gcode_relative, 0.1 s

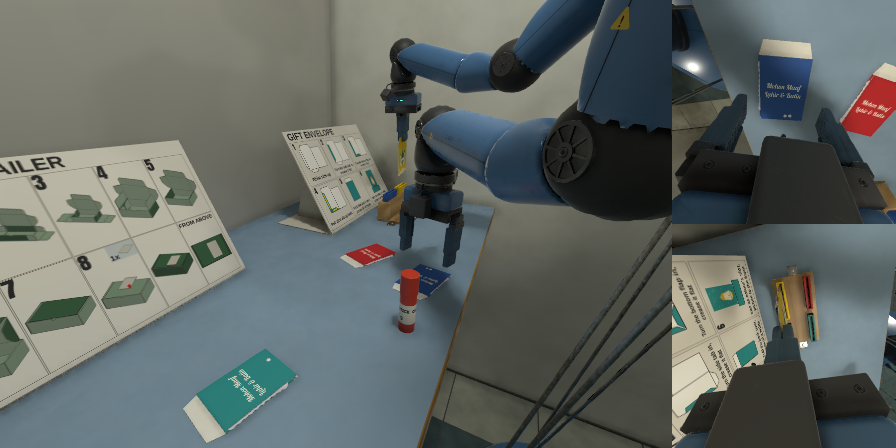R 647 -379 237, 4 -15 -99, -98 -21 0, 0. L 369 -35 63, 1 1 -100, 100 -10 0, 85. Base. Camera 126 468 321, 65 -68 -35, -73 -69 -2

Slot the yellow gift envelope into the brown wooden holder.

T1 G91 G1 X0.0 Y0.0 Z0.0 A0.0 B0.0 C0.0 S0.1
T2 G91 G1 X-0.8 Y0.5 Z-0.1 A-0.1 B-0.1 C0.8 S85.2
